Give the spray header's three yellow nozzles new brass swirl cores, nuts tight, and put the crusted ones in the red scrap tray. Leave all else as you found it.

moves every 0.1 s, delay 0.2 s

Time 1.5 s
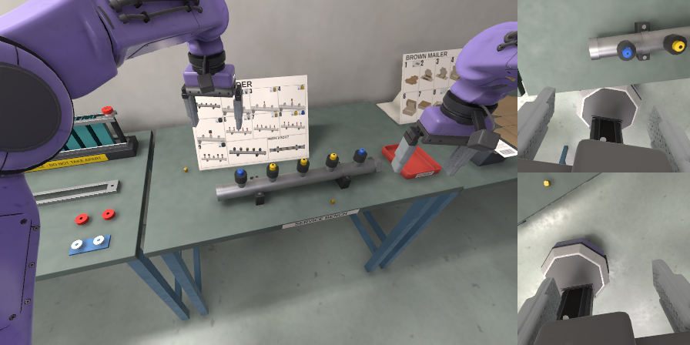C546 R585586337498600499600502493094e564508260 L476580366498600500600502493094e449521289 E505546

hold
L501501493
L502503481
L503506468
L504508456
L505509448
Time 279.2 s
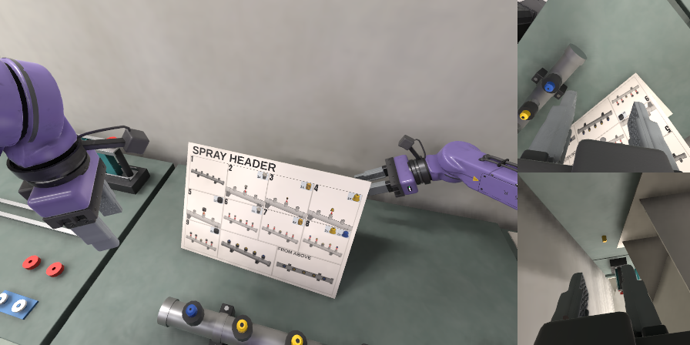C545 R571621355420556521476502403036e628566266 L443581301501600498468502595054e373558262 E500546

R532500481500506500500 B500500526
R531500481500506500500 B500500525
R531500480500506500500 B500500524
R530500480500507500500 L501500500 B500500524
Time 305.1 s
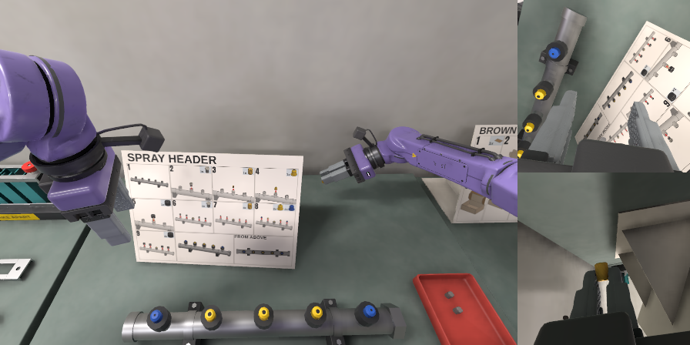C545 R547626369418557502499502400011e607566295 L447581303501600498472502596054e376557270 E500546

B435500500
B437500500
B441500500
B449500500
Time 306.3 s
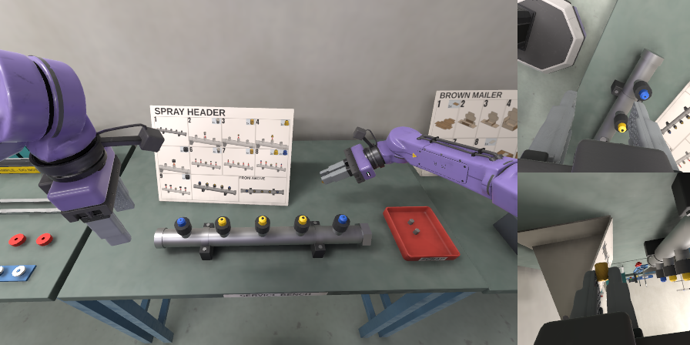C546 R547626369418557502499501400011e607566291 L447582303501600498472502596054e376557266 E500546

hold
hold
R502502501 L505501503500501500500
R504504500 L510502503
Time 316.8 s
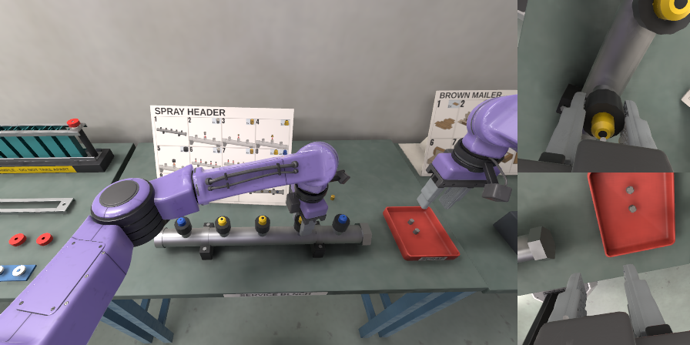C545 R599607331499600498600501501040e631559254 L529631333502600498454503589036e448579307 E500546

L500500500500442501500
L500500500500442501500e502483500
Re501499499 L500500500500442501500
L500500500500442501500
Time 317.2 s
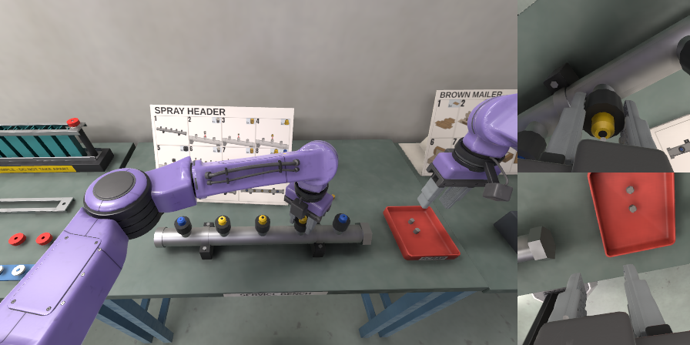C545 R599607331498600498600502500040e631558254 L528630334503600499415503552036e448573307 E500546

L500500500500442501500
L500500499500442501500
L500500499500442501500e504482498
L500500499500442500500
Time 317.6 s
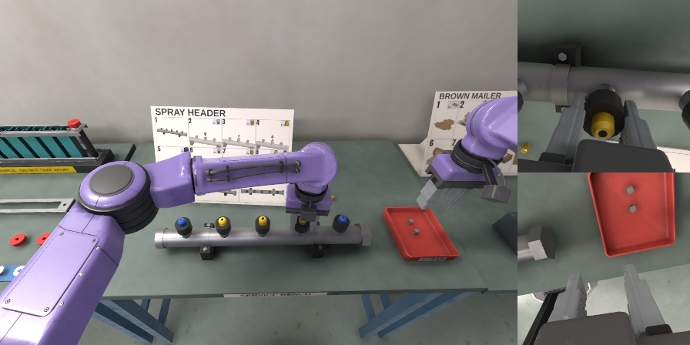C545 R599607331499600498600501501040e631559254 L527631334503600501400503493036e448569307 E500546

L500500499500442500500
L501500499500442500500e505482496
L501500499500442500500
L501500499500442500500
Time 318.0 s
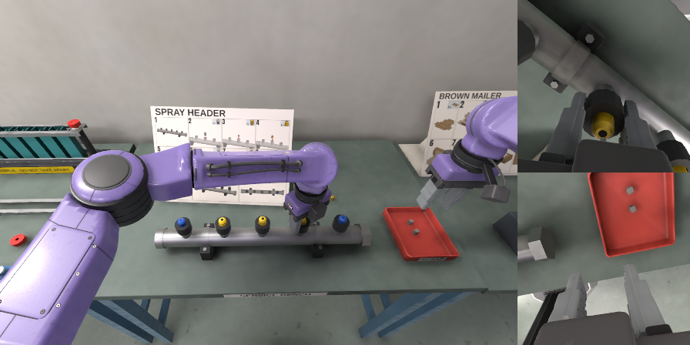C545 R599608331499600498600501501040e631559254 L526631333502600502428503431036e449563306 E500546

L501500500499442500500e507483495
L501500500499442500500
L501500500499442500500e507484495
L501500500500442500500
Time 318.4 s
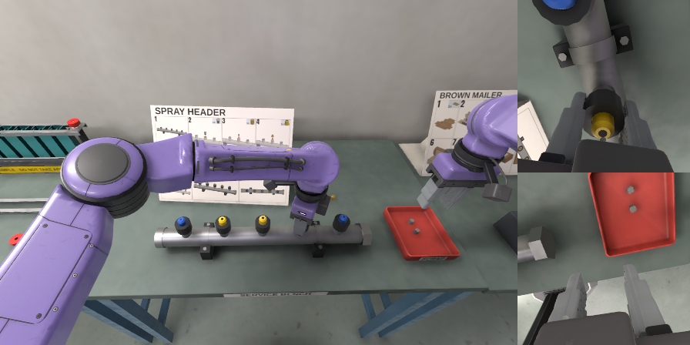C545 R599607331499600498600501500040e631559254 L526631333500600503474503403036e451556305 E500546

L501500500500442500500e508484493
L501500500500442500500
L501500500500442500500
L501500500500442500500e510483491
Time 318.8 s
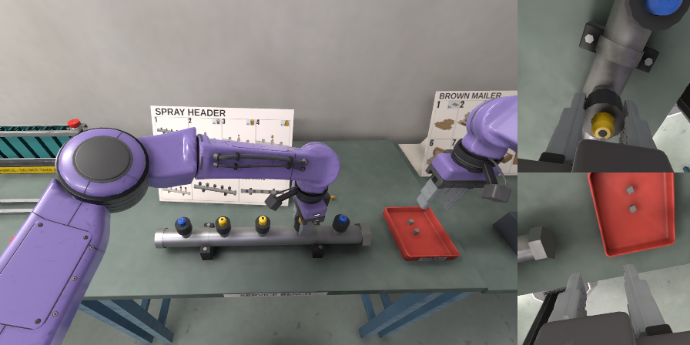C545 R599607331499600498600501501040e631559254 L526631331499600502542503409036e453551303 E500546

L501500500500442500500
L501500500500442500500
L501500500500442500500
L501500500500442500500e512485489
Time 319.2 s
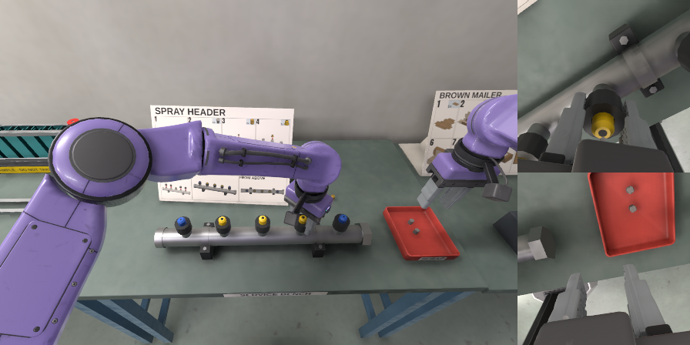C545 R599607331499600498600501501040e631559254 L527631331498600501583503444036e457546300 E500546

L501500500500444500500
L501500500500451500500
L501500500500461500500
L500500500500475500500
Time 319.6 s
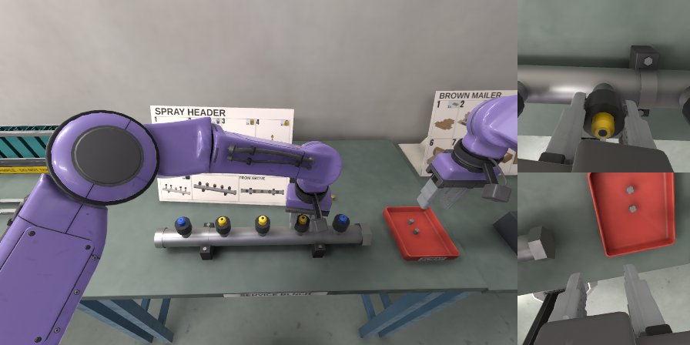C545 R599607331499600498600501501040e631559254 L528631330497600499600503508036e461541296 E500546

hold
hold
hold
hold
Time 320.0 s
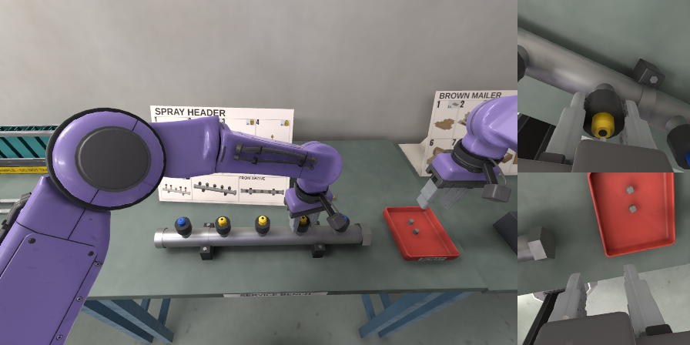C545 R599607331498600498600502501040e630559254 L528631330498600499596503529036e462540295 E500546

hold
L500500500500500500516
hold
hold
hold
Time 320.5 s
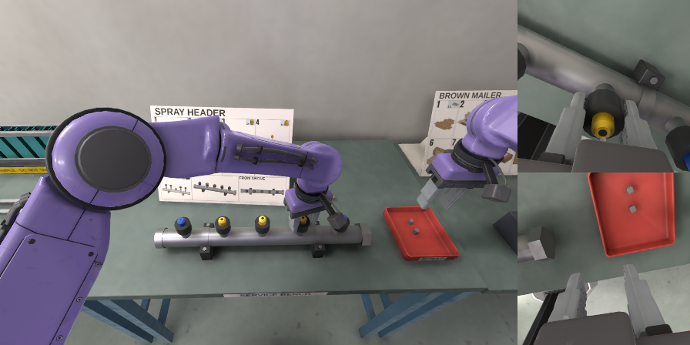C545 R599607331498600498600502501040e630559254 L528631330498600499595503530053e462540295 E500546

L500500500
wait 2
L500500500500511500500
L500500500500523500500e492506506
L500499500500540500500
L500499500500554500500
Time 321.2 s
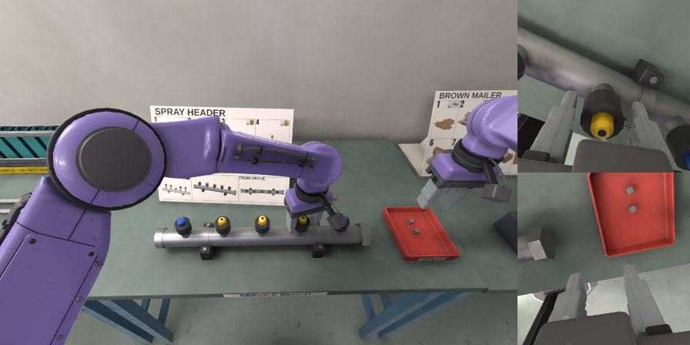C545 R599607331498600498600502501040e630559254 L528631330498600499598503522052e462540295 E500546

L500500500500563499500e483518514
L500500500500568499500
L499500500500570500500
L500500500500570500500e486522513
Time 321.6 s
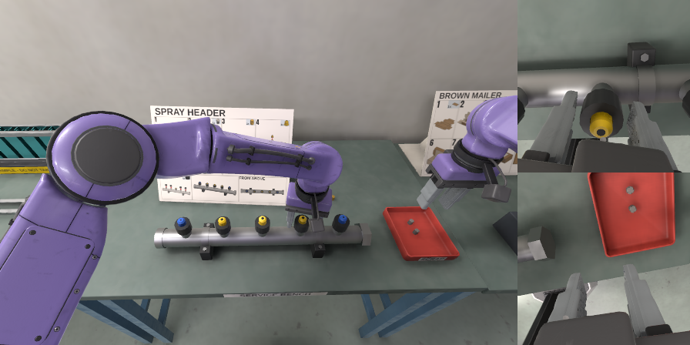C545 R599607331498600498600502501040e630559254 L527631330498600500592502462052e457545299 E500546

L500500500500570500500
L500500500500570500500e487524512
L499500501500570500500
L499500501500570500500
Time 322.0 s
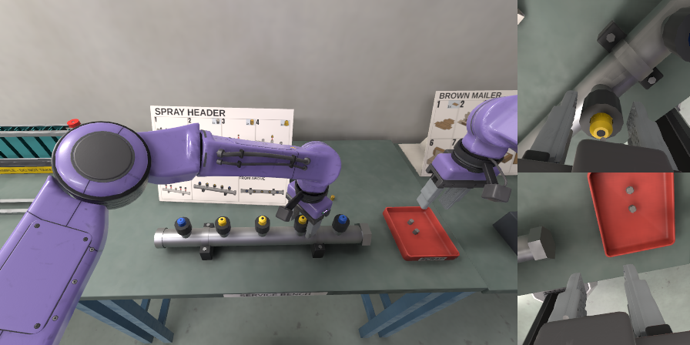C545 R599607331498600498600502501040e630559254 L526631331499600502541502409052e453552303 E500546

L500500500500570500500e491524507
L500500500500571500500
L500500500500571500500
L499500500500570500500e493523505
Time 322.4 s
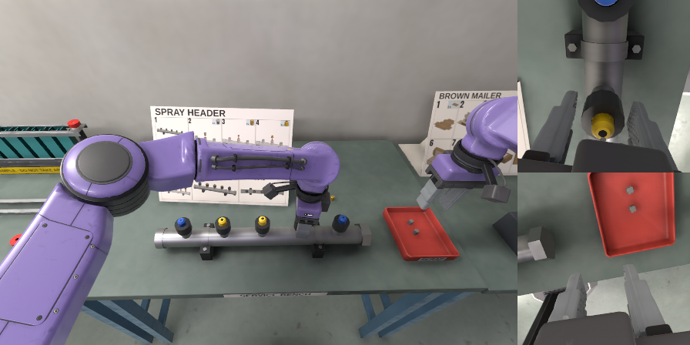C545 R599607331498600498600502501040e630559254 L526631332500600502468502405052e450559305 E500546

L500501500500570500500
L499501500500570499500e493524504
L500500500500570499500
L500500500500571500500e496523502
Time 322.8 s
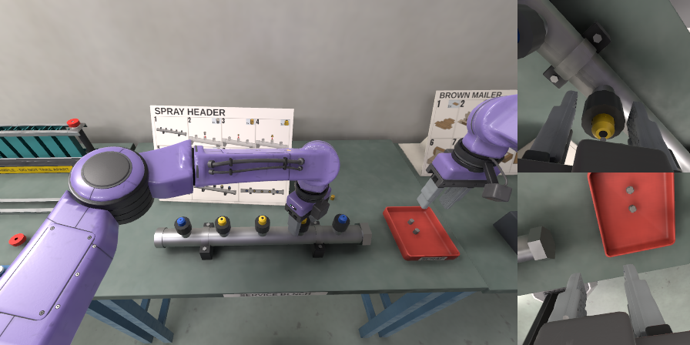C545 R599607331498600498600502501040e630558254 L527630334502600501408502461052e449565307 E500546

Re500498499 L500500500501571500500
L500500500500571500500
Re500497501 L500500500500570500500e498522501
L500500500500570500500
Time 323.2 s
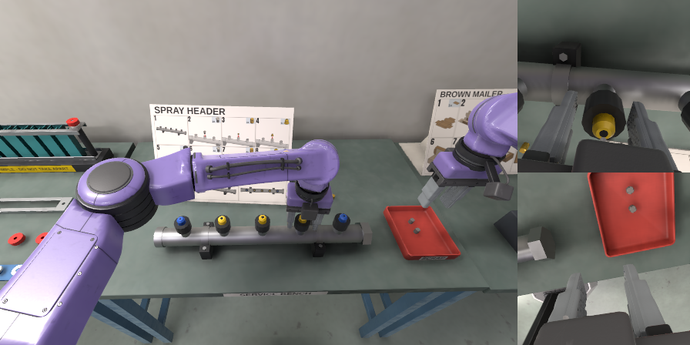C545 R599606331498600498600502501040e630558254 L528630334502600499406502535052e448571307 E500546

L500500500500570500500e499523499
L500500500500569500500
L500500500500560500500
L500501499500548500500e501515499
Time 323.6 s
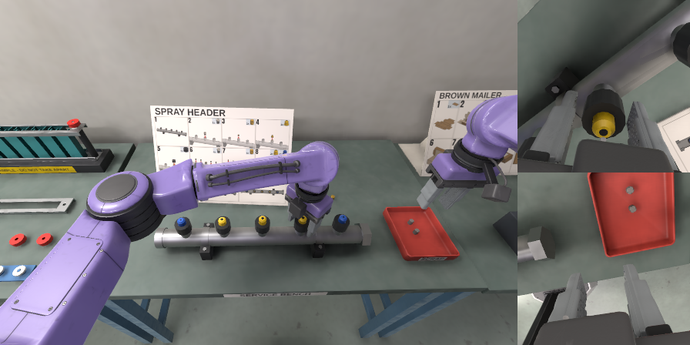C545 R599608331499600498600501501040e630559254 L529631333501600498455502589052e448579307 E500546

L499500500500531500500
hold
hold
L500500500
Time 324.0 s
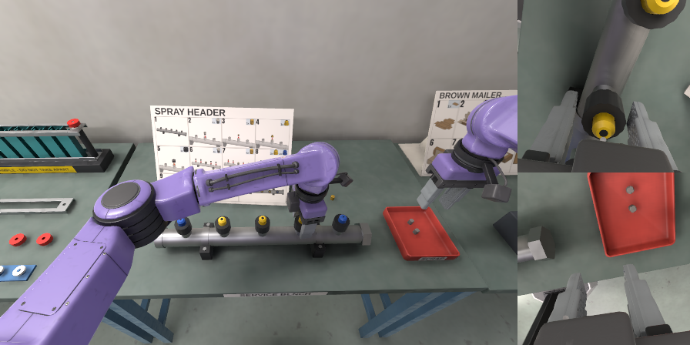C545 R599607331498600498600502500040e630559254 L529630333500600498487502599052e448582307 E500546

hold
hold
L500500500500500500460
L500500500500500500460
L500500500500500500460
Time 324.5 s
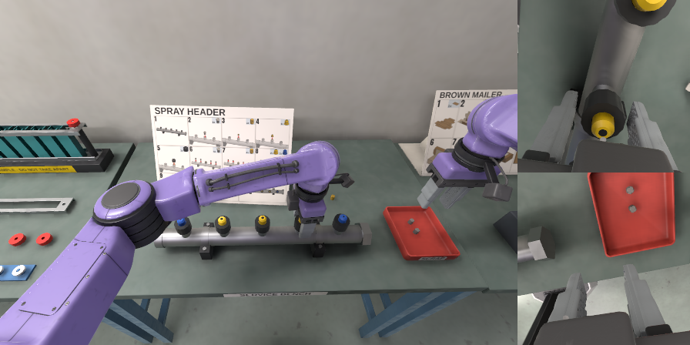C545 R599607331498600498600502501040e630559254 L529630333500600498489502599037e448582307 E500546

L500500500500500500490
L500500500500500500490
L500500500500500500490
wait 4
L500500500500491500500
L500500500500480500500
L500500500500465500500e498491500
L500499500500453500500
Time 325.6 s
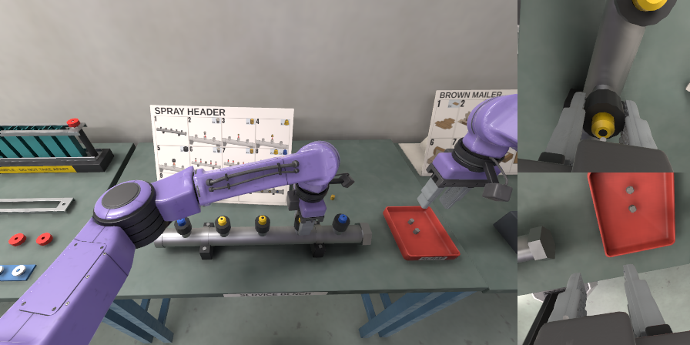C545 R599607331498600498600502501040e630559254 L529630333500600498482502598037e448581307 E500546

L500499500500445500500e499486501
L500499500500441500500
L500499500500440500500
L500499499500439500500e499482500
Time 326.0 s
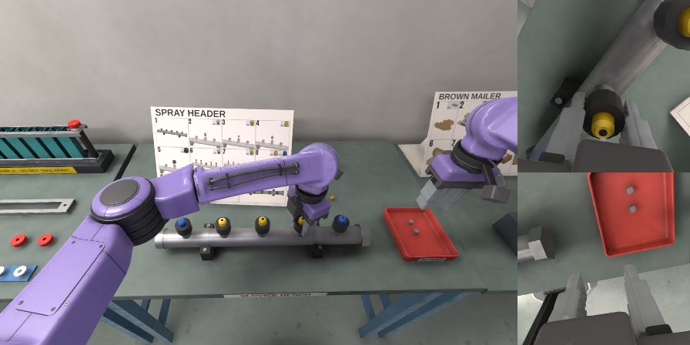C545 R599608331499600498600501501040e631559254 L529631334501600498441502580037e448578307 E500546

L500499499500439500500
L500499499500439500500e499483499
L500499499500439500500
L500499499500439500500e502482499
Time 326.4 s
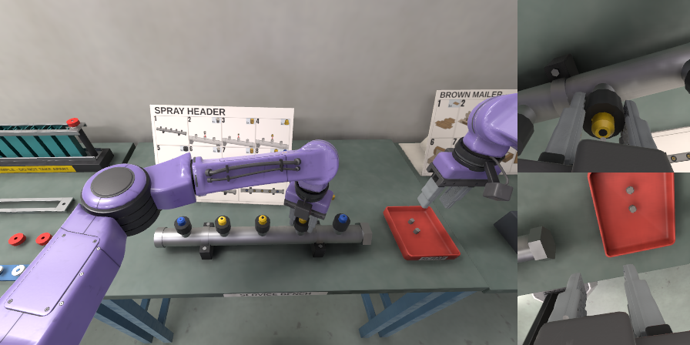C545 R599607331498600498600502501040e630558254 L528630334502600499402502520037e448571307 E500546

L500499499500439500500
L500499499500439500500e503482498
L501499499500439500500
L501499499500439500500e505482496
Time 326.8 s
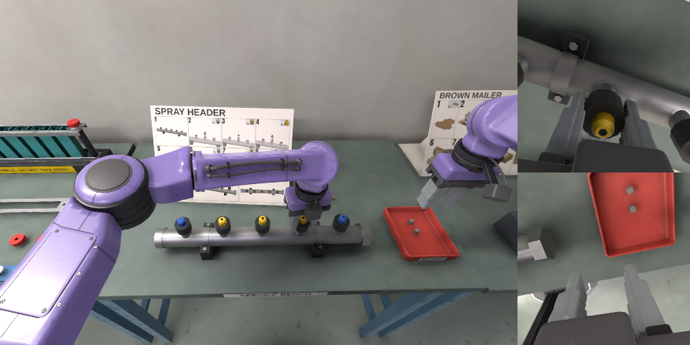C545 R599608331499600498600501501040e631559254 L526631334502600501410502457037e448566307 E500546

L501499499500439500500
L501499500500439500500e506481495
L501499500500438500500
L501499500500438500500e508481494
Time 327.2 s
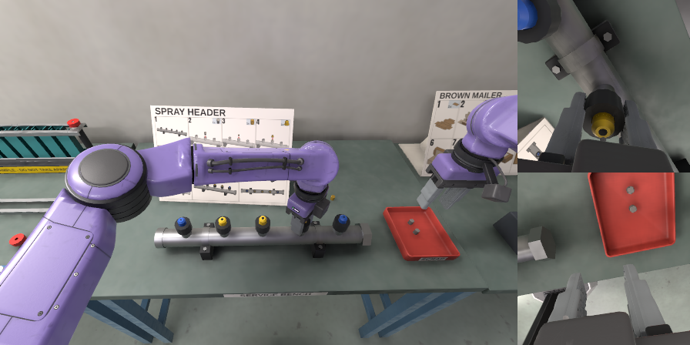C545 R599607331499600498600501500040e631559254 L526630333501600502448502415037e450559305 E500546

L501499500500439500500
L501499500500439500500e509482493
L501499500500439500500
L501499500500439500500
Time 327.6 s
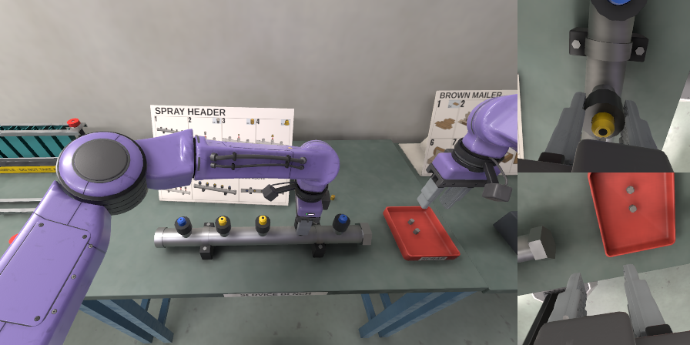C545 R599607331499600498600501501040e631559254 L526630332500600502510502401037e452553303 E500546

L501499500500439500500e511482491
L501499500500439500500
L501500500500439500500
L501500500500439500500e513483489
